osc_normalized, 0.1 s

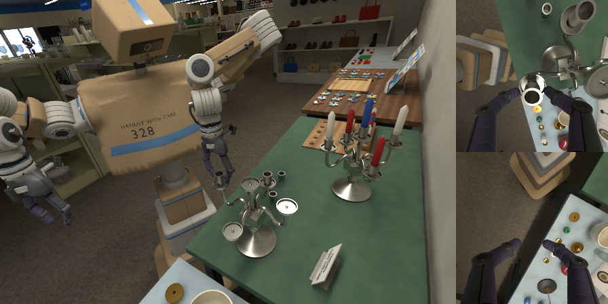R 288 -326 261, 0 0 -100, 62 78 1, 36, tips 0 -27 146, 0 26 146. L 326 96 226, 0 0 -100, 94 33 0, 40, tips 0 28 146, 0 -28 147. Base. Camera 833 -77 637, -78 33 -53, 45 88 -12

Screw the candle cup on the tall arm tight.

[0.000, 0.000, 0.000, 0.000, 0.000, 0.000, 0.43, 0.000, 0.000, 0.000, 0.000, 0.000, 0.000, 0.000, -0.003, 0.000, -0.001, 0.000, 0.009, 0.38, 0.000, 0.000, 0.000, 0.000, 0.000, 0.000, 0.000, 0.000, 0.000]
